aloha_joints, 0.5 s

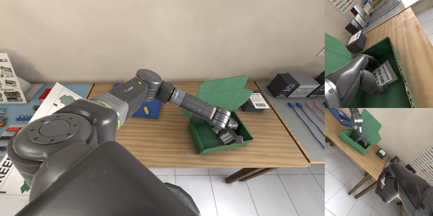R joints 68 92 -78 94 135 -51 -68, 402 -442 981, 13 16 -98, 63 75 21, 0, tips 16 41 106, 19 50 107, 7 45 63, -10 43 56, -22 41 51. L joints 69 22 -99 88 35 -50 63, 506 6 798, 0 0 -100, -91 42 0, 65, tips 15 -6 124, 21 -86 125, 4 -86 125, -13 -86 122, -27 -88 110. Torso joints 328. Base. Head 39 50. Camera 59 46 1414, 48 40 -78, 63 -78 -1
[1.211, 0.387, -1.734, 1.531, 0.617, -0.871, 1.102, 0.67, 0.015, -0.006, 0.124, 0.021, -0.086, 0.125, 0.004, -0.086, 0.125, -0.013, -0.086, 0.122, -0.027, -0.088, 0.110, 1.184, 1.608, -1.358, 1.648, 2.363, -0.896, -1.191, 0.00, 0.016, 0.041, 0.106, 0.019, 0.050, 0.107, 0.007, 0.045, 0.063, -0.010, 0.043, 0.056, -0.022, 0.041, 0.051, 0.328, 0.000, 0.000, 0.000, 0.684, 0.881]

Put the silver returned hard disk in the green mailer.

[1.210, 0.389, -1.734, 1.534, 0.616, -0.872, 1.103, 0.74, 0.015, -0.002, 0.124, 0.021, -0.089, 0.125, 0.004, -0.090, 0.125, -0.013, -0.090, 0.122, -0.027, -0.090, 0.108, 1.184, 1.608, -1.358, 1.648, 2.363, -0.896, -1.191, 0.00, 0.020, 0.058, 0.094, 0.023, 0.034, 0.096, 0.007, 0.045, 0.062, -0.010, 0.043, 0.056, -0.022, 0.041, 0.051, 0.328, 0.000, 0.000, 0.000, 0.683, 0.881]
